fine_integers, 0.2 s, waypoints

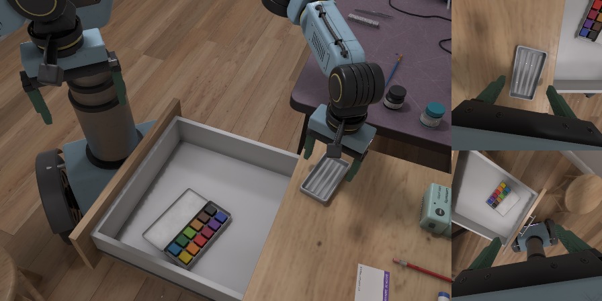R 421 -14 359, 0 0 -100, 0 -100 0, 110. L 565 406 178, 0 0 -100, -85 -53 0, 85. Camera 943 28 810, -59 24 -77, 37 93 0
42139,-1422,35855,31415,1,1,11000,56514,40642,17780,27490,-15189,-5,8500

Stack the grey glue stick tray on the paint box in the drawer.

42144,-1431,35855,31415,1,0,11000,56579,40609,15453,27598,-15078,31,8500
